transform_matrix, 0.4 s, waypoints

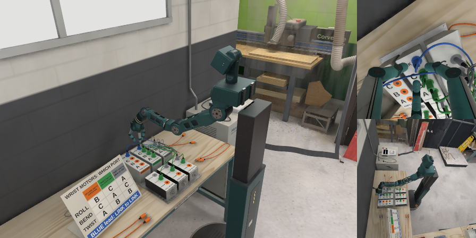R 682 103 182, 0 3 -100, -86 -51 -2, 42, tips 0 -30 152, 25 14 153, -25 15 153. Base. Camera -600 1182 1252, 56 -67 -48, -77 -63 -2
matrix: 0.506 -0.862 -0.001 0.682 -0.862 -0.506 0.033 0.103 -0.029 -0.016 -0.999 0.182; gripper: 0.042; thumb: 0.000 -0.030 0.152; index: 0.025 0.014 0.153; middle: -0.025 0.015 0.153
base: 0.000 0.000 0.000

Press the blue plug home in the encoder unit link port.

matrix: 0.526 -0.850 -0.004 0.683 -0.850 -0.526 0.042 0.104 -0.037 -0.019 -0.999 0.171; index: 0.025 0.015 0.153
